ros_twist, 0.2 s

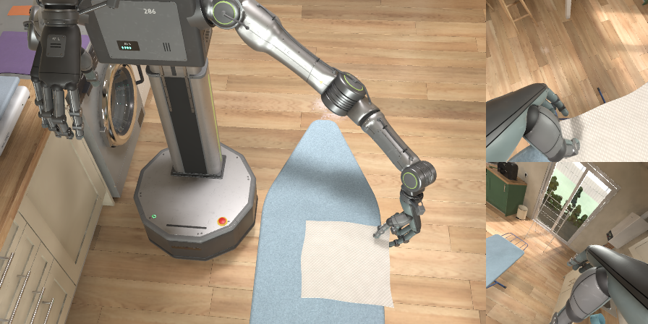R 706 88 1609, 0 0 -100, 100 0 0, 114, tips 18 -13 147, 25 124 148, 5 125 149, -15 125 145, -33 123 122. L 550 780 878, 31 -67 -67, -1 -71 71, 32, tips 18 -21 148, 18 -90 149, 8 -52 88, -12 -48 79, -25 -46 71. Camera 1375 527 2373, -58 -12 -80, -12 99 -6

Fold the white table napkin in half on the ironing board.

right_twist: {linear: {x: -0.002, y: 0.001, z: 0.001}, angular: {x: 0.00, y: 0.00, z: 0.00}}
right_gripper: {position: 0.114}
right_thumb: {thumb_x: 0.000, thumb_y: 0.000, thumb_z: 0.000}
right_index: {index_x: 0.000, index_y: 0.000, index_z: 0.000}
right_middle: {middle_x: 0.000, middle_y: 0.000, middle_z: 0.000}
right_ring: {ring_x: 0.000, ring_y: 0.000, ring_z: 0.000}
right_little: {little_x: 0.000, little_y: 0.000, little_z: 0.000}
left_twist: {linear: {x: -0.004, y: -0.032, z: 0.007}, angular: {x: 0.00, y: 0.00, z: 0.00}}
left_gripper: {position: 0.028}
left_thumb: {thumb_x: 0.000, thumb_y: -0.016, thumb_z: 0.000}
left_index: {index_x: -0.002, index_y: 0.012, index_z: 0.002}
left_middle: {middle_x: 0.000, middle_y: 0.000, middle_z: 0.000}
left_ring: {ring_x: 0.000, ring_y: 0.000, ring_z: 0.000}
left_little: {little_x: 0.000, little_y: 0.000, little_z: 0.000}
